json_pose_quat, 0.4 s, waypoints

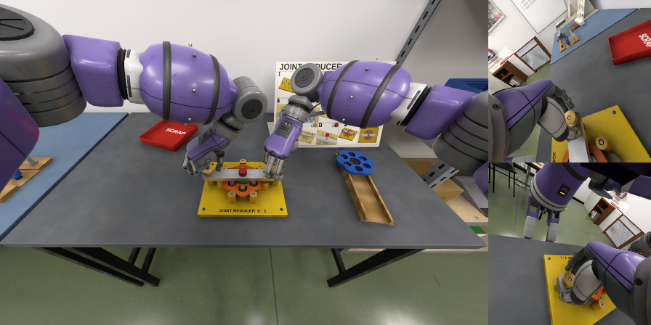R 489 -98 81, 0 0 -100, -78 62 0, 40, tips 15 19 124, 24 75 125, 6 75 125, -10 40 66. L 492 101 81, 0 0 -100, 20 -98 0, 41, tips 15 -19 124, 24 -75 125, 6 -75 125, -10 -40 66. Base. Head 0 45. Camera 182 0 416, 71 0 -71, 0 -100 0
{"right": {"position": [0.489, -0.098, 0.081], "rotation": [0.000, -0.434, 0.901, 0.000], "gripper": 0.040, "thumb": [0.015, 0.019, 0.124], "index": [0.024, 0.075, 0.125], "middle": [0.006, 0.075, 0.125], "ring": [-0.010, 0.040, 0.066]}, "left": {"position": [0.492, 0.101, 0.081], "rotation": [0.001, -0.995, -0.099, 0.000], "gripper": 0.041, "thumb": [0.015, -0.019, 0.124], "index": [0.024, -0.075, 0.125], "middle": [0.006, -0.075, 0.125], "ring": [-0.010, -0.040, 0.066]}, "base": [0.000, 0.000, 0.000], "head": [-0.001, 0.785]}

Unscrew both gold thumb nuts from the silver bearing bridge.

{"right": {"rotation": [0.001, -0.096, 0.995, -0.001], "index": [0.023, 0.075, 0.125], "middle": [0.006, 0.075, 0.124]}, "left": {"position": [0.492, 0.102, 0.081], "rotation": [0.000, -0.968, 0.250, 0.000], "thumb": [0.016, -0.019, 0.124], "index": [0.023, -0.075, 0.125]}, "head": [0.001, 0.784]}
